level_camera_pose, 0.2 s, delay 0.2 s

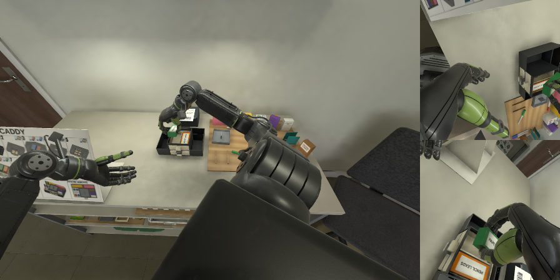R -173 473 492, 0 100 4, -100 0 6, 34, tips 15 22 124, 23 70 125, 6 71 125, -10 43 56, -22 42 51. L -281 442 302, 85 24 48, 30 -95 -4, 96, tips 15 12 123, 21 -106 124, 4 -106 125, -13 -107 122, -28 -104 102. Base. Head -58 47. Camera 620, 0 73 68, 100 0 0
R457618373500600504400500506034t500500500i500500500m500500500r500500500l500500500 L430611325585524548530405496096t500500500i500500500m500500500r500500500l500500500 B500500500 E500500

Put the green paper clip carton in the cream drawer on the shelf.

R456621373500600504400500506019t503522494i499489498m499490497l501499501 L430611325584524548530405496096
